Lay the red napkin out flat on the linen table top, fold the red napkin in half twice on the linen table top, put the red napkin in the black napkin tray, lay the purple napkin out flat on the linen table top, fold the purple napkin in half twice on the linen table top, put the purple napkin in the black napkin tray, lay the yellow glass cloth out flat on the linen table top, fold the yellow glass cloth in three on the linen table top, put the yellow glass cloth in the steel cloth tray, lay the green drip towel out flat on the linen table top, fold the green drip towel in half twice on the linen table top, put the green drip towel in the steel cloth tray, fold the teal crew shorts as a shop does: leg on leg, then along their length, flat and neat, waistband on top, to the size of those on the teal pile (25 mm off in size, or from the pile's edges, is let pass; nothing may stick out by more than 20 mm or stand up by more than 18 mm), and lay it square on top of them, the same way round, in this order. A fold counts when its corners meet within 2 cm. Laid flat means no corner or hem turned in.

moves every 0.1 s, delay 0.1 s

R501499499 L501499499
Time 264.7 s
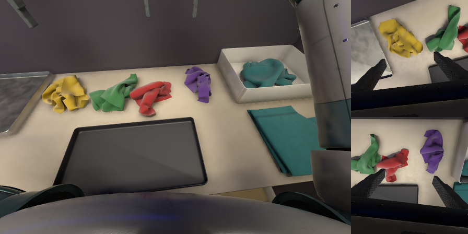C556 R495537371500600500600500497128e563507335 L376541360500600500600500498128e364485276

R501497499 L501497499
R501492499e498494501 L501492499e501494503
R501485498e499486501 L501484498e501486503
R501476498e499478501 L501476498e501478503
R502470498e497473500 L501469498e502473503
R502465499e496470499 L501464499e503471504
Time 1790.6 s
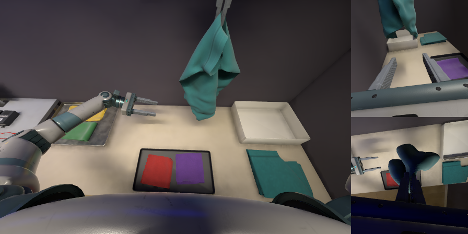C556 R532541367500600500596500471005e598488314 L472644363597526497497500400070e366608292

hold
hold
hold
hold
hold
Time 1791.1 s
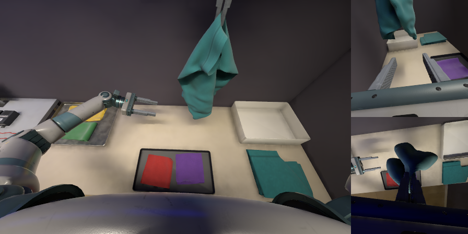C556 R532541367500600500596500471005e598488314 L472644363597526497497500400070e366608292

hold
hold
hold
hold
hold
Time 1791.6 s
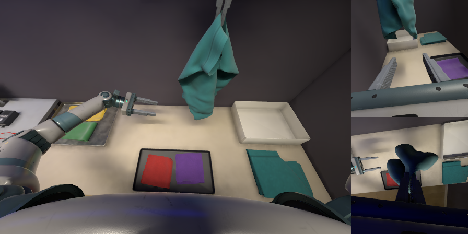C556 R532541367500600500596500471005e598488314 L472644363597525497497500400070e366608292

hold
hold
hold
hold
hold
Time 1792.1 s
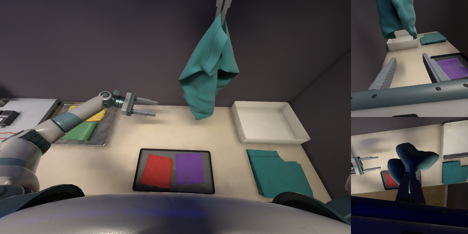C556 R532541367500600500596500471005e598488314 L472644363597526497497500400070e366608292

hold
hold
hold
hold
hold
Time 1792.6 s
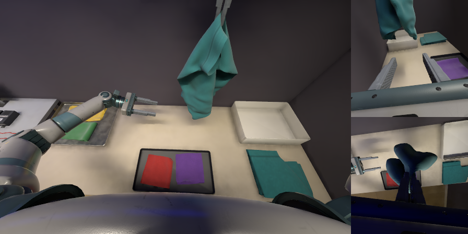C556 R532541367500600500596500471005e598488314 L472644363597525497497500400070e366608292

hold
hold
hold
hold
hold
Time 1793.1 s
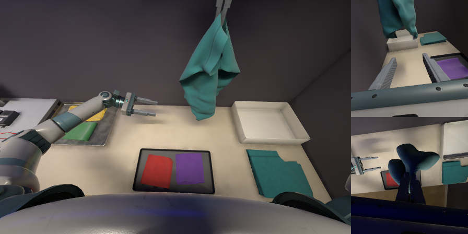C556 R532541367500600500596500471005e598488314 L472644363597526497497500400070e366608292

hold
hold
hold
hold
hold
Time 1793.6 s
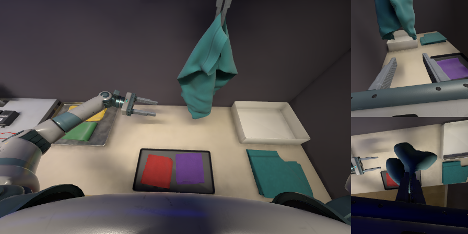C556 R532541367500600500596500471005e598488314 L472644363597525497497500400070e366608292

hold
hold
hold
hold
hold
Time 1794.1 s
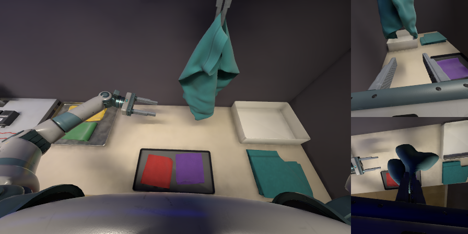C556 R532541367500600500596500471005e598488314 L472644363597526497497500400070e366608292

hold
hold
hold
hold
hold
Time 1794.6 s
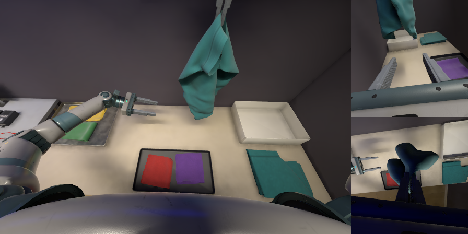C556 R532541367500600500596500471005e598488314 L472644363597526497497500400070e366608292

hold
hold
hold
hold
hold
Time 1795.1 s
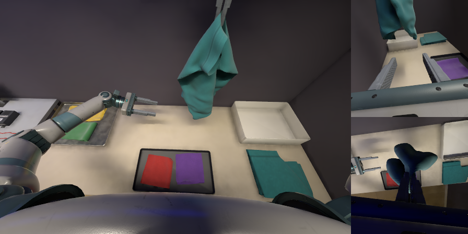C556 R532541367500600500596500471005e598488314 L472644363597525497497500400070e366608292

hold
hold
hold
hold
hold
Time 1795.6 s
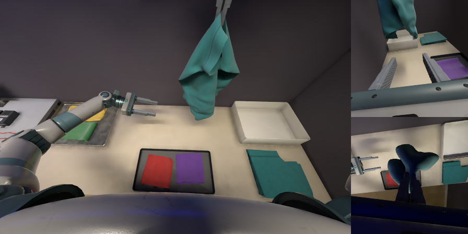C556 R532541367500600500596500471005e598488314 L472644363597526497497500400070e366608292

hold
hold
hold
hold
hold
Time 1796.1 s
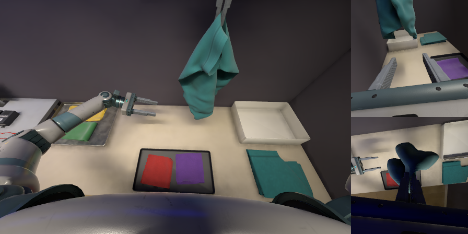C556 R532541367500600500596500471005e598488314 L472644363597526497497500400070e366608292

hold
hold
hold
hold
hold
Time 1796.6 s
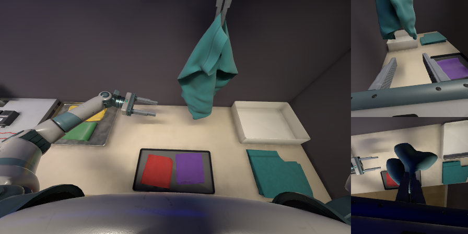C556 R532541367500600500596500471005e598488314 L472644363597525497497500400070e366608292

hold
hold
hold
hold
hold
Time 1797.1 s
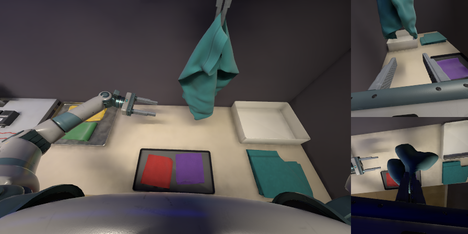C556 R532541367500600500596500471005e598488314 L472644363597526497497500400070e366608292

hold
hold
hold
hold
hold
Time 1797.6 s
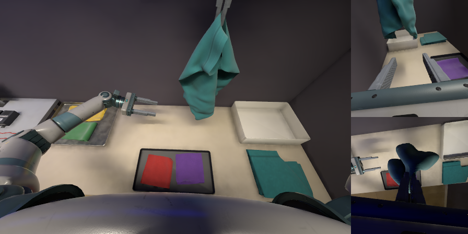C556 R532541367500600500596500471005e598488314 L472644363597526497497500400070e366608292

hold
hold
hold
hold
hold
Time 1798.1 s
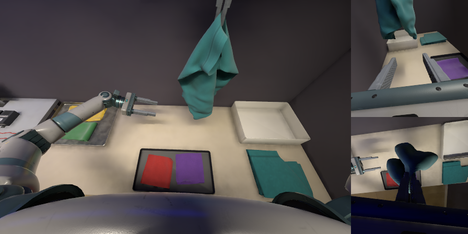C556 R532541367500600500596500471005e598488314 L472644363597525497497500400070e366608292

hold
hold
hold
hold
hold
hold
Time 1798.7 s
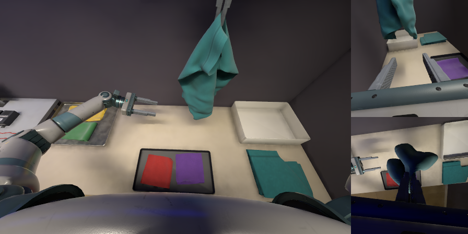C556 R532541367500600500596500471005e598488314 L472644363597526497497500400070e366608292

hold
hold
hold
hold
hold
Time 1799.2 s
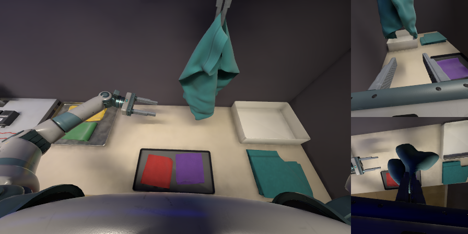C556 R532541367500600500596500471005e598488314 L472644363597526497497500400070e366608292

hold
hold
hold
hold
hold
hold
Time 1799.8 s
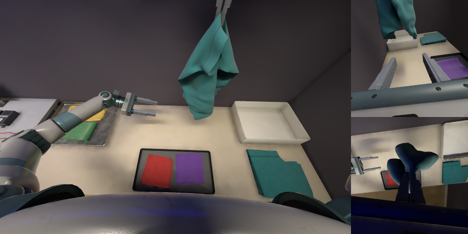C556 R532541367500600500596500471005e598488314 L472644363597525497497500400070e366608292

hold
hold
hold
hold
R501499498500503500500 L500495499501499500500
R501501498500506500500 L499491499501499500503
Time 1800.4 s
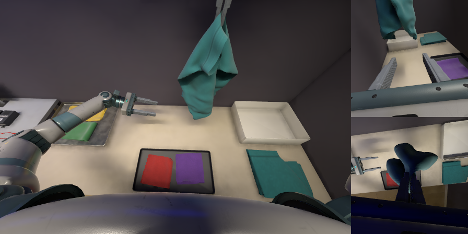C556 R532541367500600500596500471005e598488314 L472644363597525497497500400070e366608292

R500503498500511500500e495497500 L497485499500498499500
R499504499500514500500 L497480499500497498494
R499504499500516500500 L497477499500496498500
R499504499501517500500 L497475499500496498496
R499505499501518500500 L498475499500496498500
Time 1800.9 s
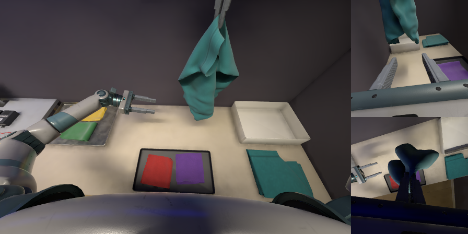C556 R531543367500600499589500455005e597487314 L470637363597524501501500400065e363606290

R500505499501518500500 L499475499500496498500e492491497
R500505500500517500500 L499475499500496498500
R500505499500517500500 L499475500500496498500
R499505499500517500500 L500476499501497498500
R499505499500518500500 L500476499501497498496
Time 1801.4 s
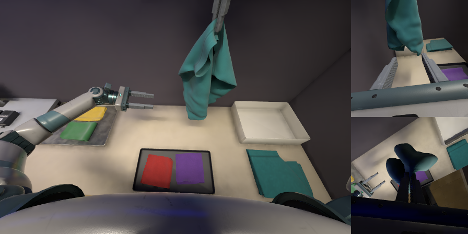C556 R531546367500600500576500435005e597486313 L469627364597521507507500400065e359602288

R499505499500518500500e495497500 L500476499500496498500
R500505500500518500500 L501476499500496498496
R500505500500517501500 L501476499500496498500
R499505500501517501500 L501476499500496498500e494492499
R500505499501517500500 L501476500500496497500
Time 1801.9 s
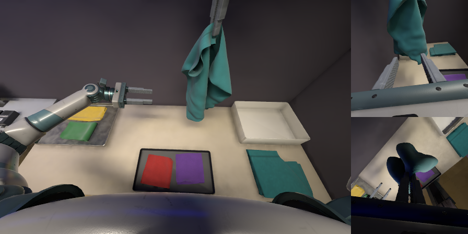C556 R530549368500600500557500418005e595485313 L469618364597519512512500401060e356599286

R500505499501518500500 L501477500501496498500
R499505499500518500500e494496500 L502477500501497498500
R499505499500517500500 L502477500501497498497
R499505499500517500500 L504476499500497498507
R500505499500517500500 L504477499500496498500
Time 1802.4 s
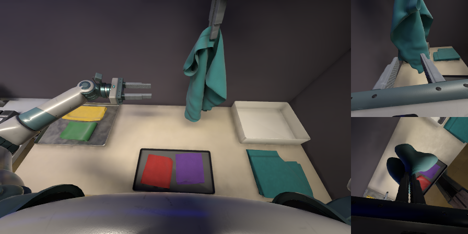C556 R529551368500600500535500406005e594483312 L469609365597516517517500401057e353596284

R500505499500518500500 L506477499501496498500e496491502
R500505499500518500500 L506477500501496498497
R500505499501517500500 L508477500501496498507
R500504500501517500500 L508477500500496498500
R500504499500517501500 L509478499500497498500
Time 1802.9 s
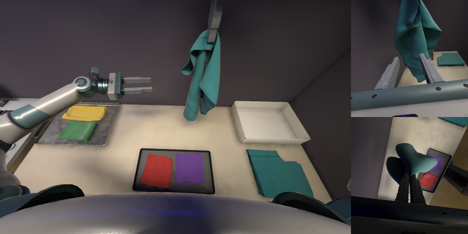C556 R528554368501600500510500401005e592482312 L471599365597513523523500403054e351592284

R500504499500518501500e493497501 L509478499500497498500
R500505499500518500500 L509478499501496498500
R499505500500518500500 L510478500501496498497
R499505500500517500500 L510478500501496498507
R499505499501517500500 L510479500501497498500
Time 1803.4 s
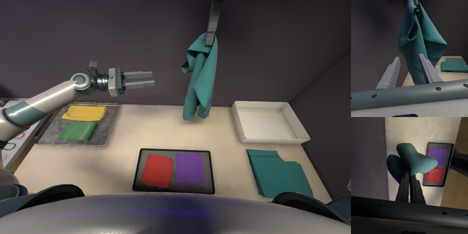C556 R528557369500600500483500402005e590480311 L475590366595510528528500404051e351588286

R500504499501514500500 L510482499500497499500
R501503499501512500500 L508485499500498499500
L506490499
hold
R501498498
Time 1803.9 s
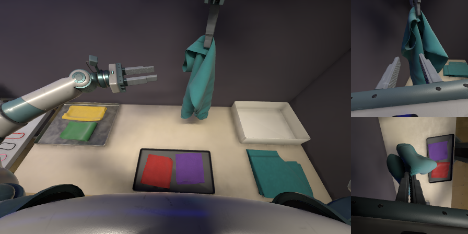C556 R527558369500600500468500405005e589480311 L478585366595509531531500405051e350585288

hold
hold
hold
hold
L503499498
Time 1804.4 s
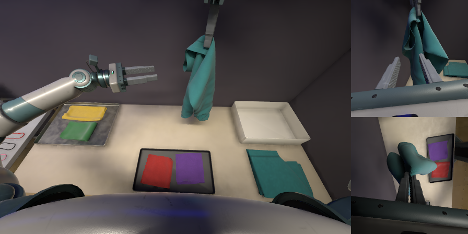C556 R527558369500600500468500405005e589479311 L478585366595509531531500405051e351585288

hold
hold
hold
hold
hold
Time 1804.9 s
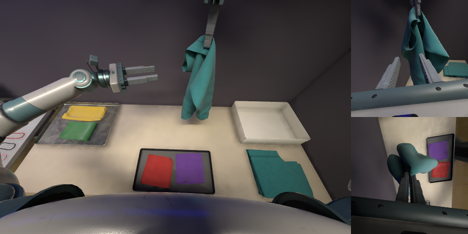C556 R527558369500600500468500405005e589479311 L478585366595509531531500405051e351585288

hold
hold
hold
hold
hold
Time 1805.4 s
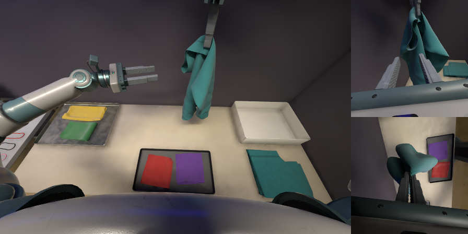C556 R527558369500600500468500405005e589479311 L478585366595509531531500405051e351585289

hold
hold
hold
hold
hold
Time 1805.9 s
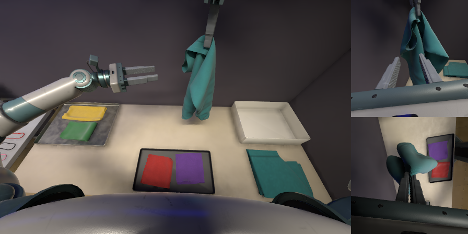C556 R527558369500600500468500405005e589479311 L478585366595509531531500405051e351585289

hold
hold
hold
hold
hold
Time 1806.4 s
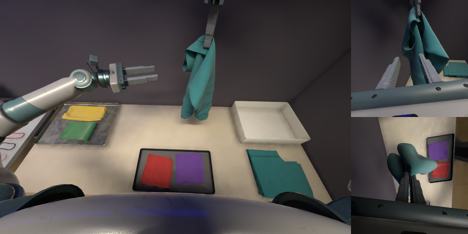C556 R527558369500600500468500405005e589479311 L478585366595509531531500405051e351585289

hold
hold
hold
hold
hold
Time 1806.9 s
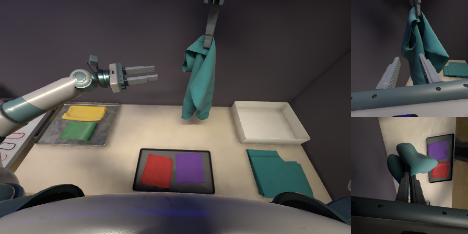C556 R527558369500600500468500405005e589479311 L478585366595509531531500405051e351585289

hold
hold
hold
hold
hold
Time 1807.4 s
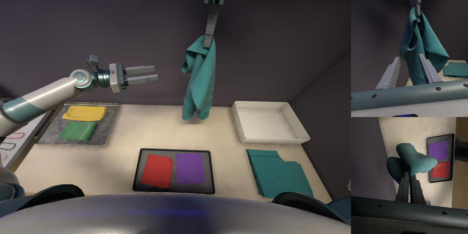C556 R527558369500600500468500405005e589479311 L478585366595509531531500405051e351585289

hold
hold
hold
hold
hold
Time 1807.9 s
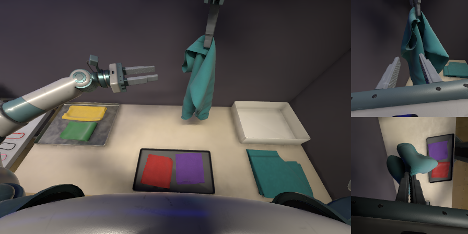C556 R527558369500600500468500405005e589479311 L478585366595509531531500405051e351585289

hold
hold
hold
hold
L509499502503502501505
L517499507507505502507e516509520
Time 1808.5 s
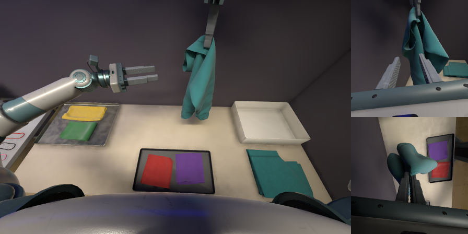C556 R527558369500600500468500405005e589479311 L478585366595509531531500405051e351585289

L529500514511509503500
L536501518514512504505
L541502519516514505500
L541502516517515505503e545518543
L539502510515513504500
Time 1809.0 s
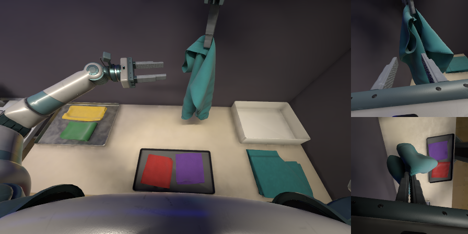C556 R527558369500600500468501405005e589480311 L489585372598509520518515403063e362591300

L535502505512510503500
L533501502
L531501501
L531502501e521500518
L530502501
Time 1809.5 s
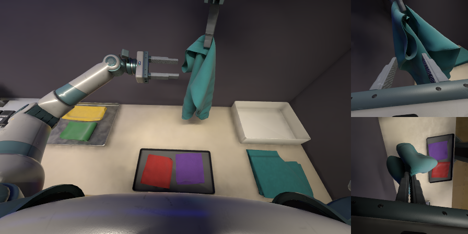C556 R527558369500600500468500405005e589479310 L503586375599510508504530405066e375595312

L526501501
L521502500
L513500499
hold
L502499498501500500500
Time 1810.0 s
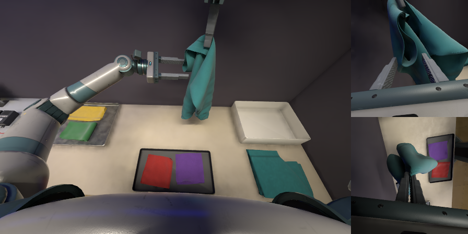C556 R527558369500600500468500405005e589479310 L513587376599511508504530405066e381595317

hold
hold
hold
hold
hold
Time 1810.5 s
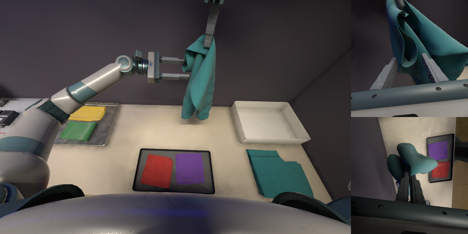C556 R527558369500600500468500405005e589479310 L513587376599511508504531405066e381595317

hold
hold
hold
hold
hold
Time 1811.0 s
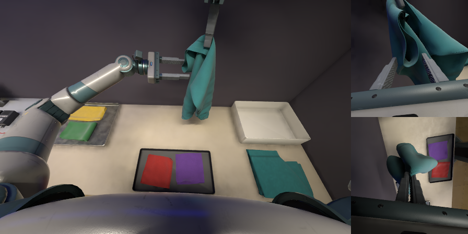C556 R527558369500600500468500405005e589479310 L513587376599511508504531405066e381595317

hold
L500499498500500500485
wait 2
L501499499
L501499499500500500486
hold
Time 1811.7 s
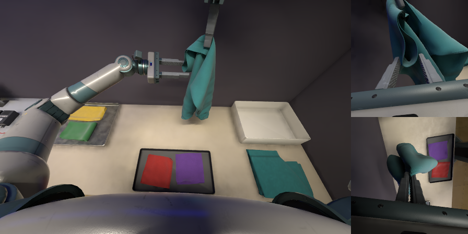C556 R527558369500600500468500405005e589479310 L513588376599510508504531405051e381595317

L501498498500500500490
L501499498500500501490
L501499498500500501490
L501499498500500500490
L501498498500500500490
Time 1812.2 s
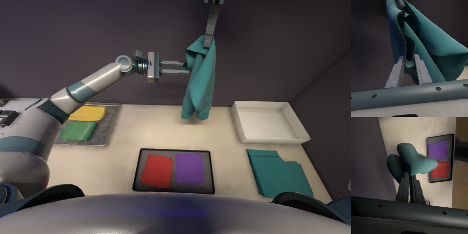C556 R527558369500600500468500405005e589479310 L513588376599511508504531405026e381595318

L501499498500500500491
L501499498500500500492
L501499498500500500495
hold
hold
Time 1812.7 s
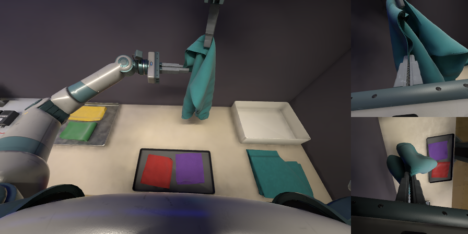C556 R527558369500600500468500405005e589479310 L513588376599511508504531405003e381595317

L500499499
hold
hold
hold
hold
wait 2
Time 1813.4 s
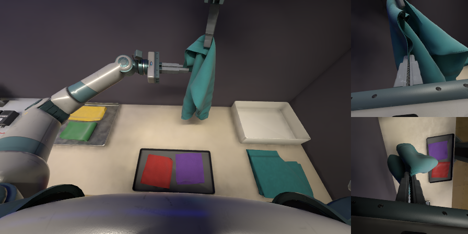C556 R527558369500600500468500405005e589479310 L513587376599511508504531405003e381595317

hold
L500499498
hold
hold
hold
